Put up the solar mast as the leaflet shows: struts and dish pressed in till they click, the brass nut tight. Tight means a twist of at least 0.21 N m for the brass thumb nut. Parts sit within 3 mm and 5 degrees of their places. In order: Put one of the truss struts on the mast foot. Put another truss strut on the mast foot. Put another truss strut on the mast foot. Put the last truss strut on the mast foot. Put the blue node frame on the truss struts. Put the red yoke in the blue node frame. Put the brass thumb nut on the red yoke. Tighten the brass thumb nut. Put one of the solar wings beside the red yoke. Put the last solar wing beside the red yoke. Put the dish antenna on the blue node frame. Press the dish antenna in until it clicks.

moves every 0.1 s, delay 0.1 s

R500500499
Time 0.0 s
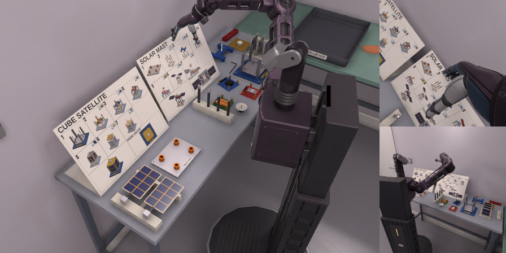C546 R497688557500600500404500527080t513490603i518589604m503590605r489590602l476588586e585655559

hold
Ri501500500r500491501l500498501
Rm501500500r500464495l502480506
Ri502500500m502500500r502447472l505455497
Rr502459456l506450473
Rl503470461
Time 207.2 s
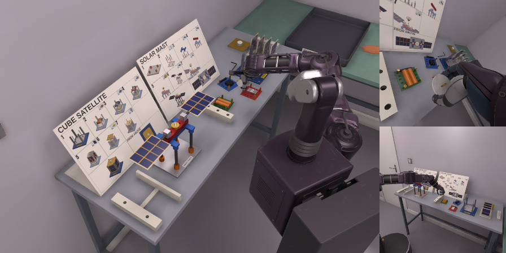C546 R556731543500600501503499600031t513517604i520564605m505556605r491534553l482533548e611667484

R461470462500489500500r500500498l500500498
R456479458500488499500e484484499
R455487457500488500500r500500498l500500498e480486499
R454490456499487500500
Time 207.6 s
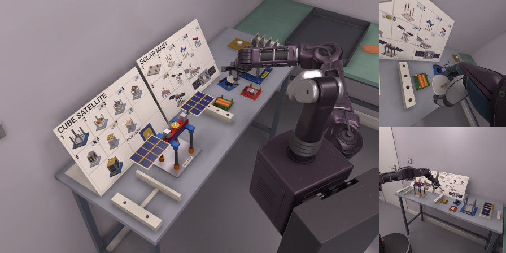C546 R543719530500600501490499599030t512516604i520563605m505555604r492534551l482533545e608659483

R454492455499487500500
R454491455500487500500r500501498l500501499
R455491456500487500500e470491497
R454491455500487500500e466490495
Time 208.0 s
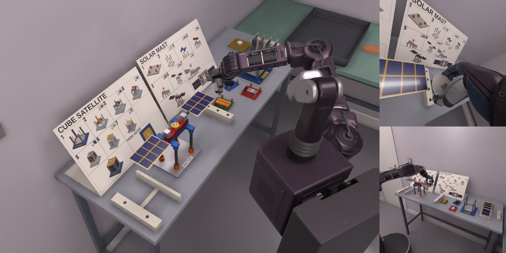C546 R526715514500600501473500596030t512516604i520563605m505555604r492534549l482534544e598656483

R454491456500487500500e466492494
R454492455500487500500e465495493
R455492456499488501500e464496491
R455492456499488501500e463496489
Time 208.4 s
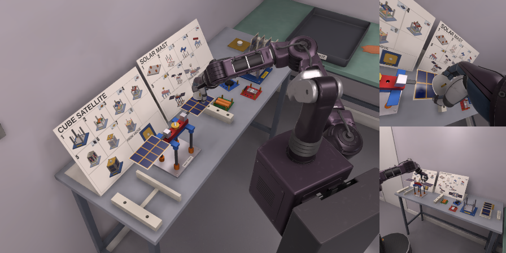C546 R509712497501600501457499590030t512516604i520563605m505555604r492535548l482534543e585653481

R457496458500488500500e463500488
R461503462500489500500e465503488
R471512471500492500500
R483516483500495501500
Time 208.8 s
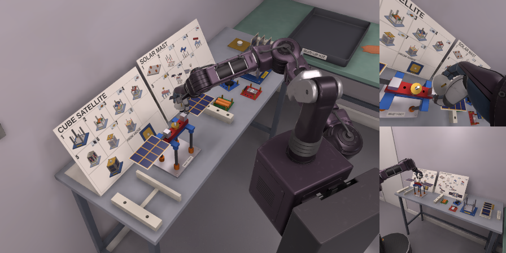C546 R493711482501600501444500583030t512516604i520563605m505555604r492535548l482534543e571652476

R493516492
R499511498
R500506498
hold
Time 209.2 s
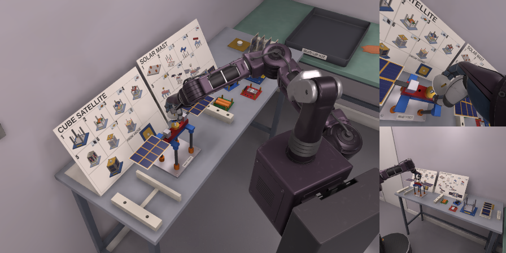C546 R488717478500600500440500580030t512516604i520563605m505555604r492535548l482534543e567656475

hold
hold
hold
R501501498502500502500
R501502496504500505500
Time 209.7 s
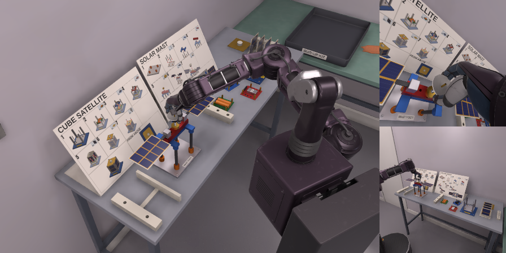C546 R488717477500600500440500580030t512516604i520563605m505555604r492535548l482534543e567656475

R501504496
R501506497502500503500
R500507498
R500508498
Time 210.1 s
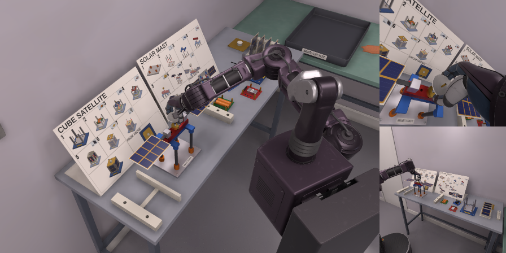C546 R488719477495600504440494580030t512516604i520563605m505555604r492535548l482534543e567657476

hold
hold
R500500499
hold
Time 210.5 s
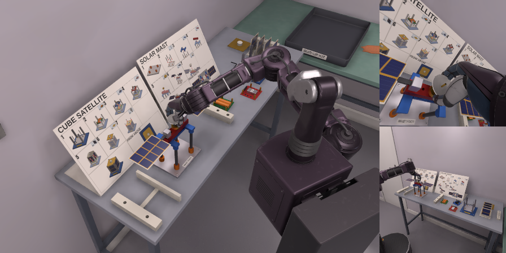C546 R488721477494600504440493580030t512516604i520563605m505555604r492535548l482534543e567659476

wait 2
R500499498t500508499i500496500m500496499r500501500l500501500
R500498498t500503500i500499500m500499500l500501500
Rt500499500i500501500m500501500r500499500l500499500
Rt500497500i500503500m500503500r500499500l500499500
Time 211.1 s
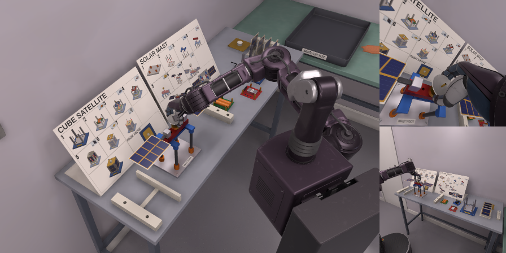C546 R488721477495600504440493580031t512516604i520564605m506556605r492535548l482535543e567659476

R499498499499500498500t500496500i500504500m500504500
R499496499497500496500t500484500i500516500m500522500r500500503l500500502
R499491499497500495500t500486500i500513500m500520500r500499503l501499503
R499486499497500496500t501492500i500506500m500513500r500500506l501499505e498489496
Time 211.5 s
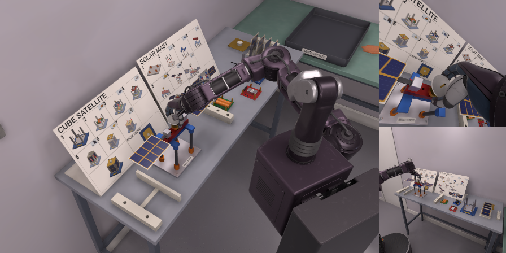C546 R488720477497600503440496580047t512508604i520572606m506565605r492534549l481534544e567658476

R499485499r500500504e500489497
R500486499t500508500i500494500m500493500r500500504l500500504e501490498
Rt500514500i500488500m500488500l500500502
R500497499t500513500i500489500m500488500
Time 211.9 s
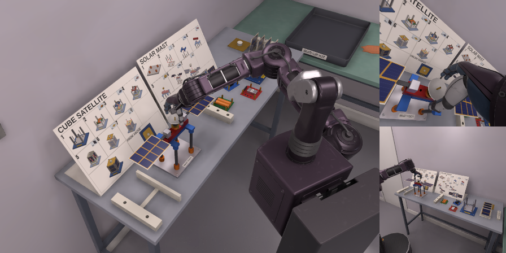C546 R488715477500600500440500580061t513502604i520577605m506576605r492534554l482533549e566655475

Rt500512500i500488500m500488500
Rt500510500i500488500m500488500
Rt500509500i500489500m500495500
Rt500502500i500494500m500495500
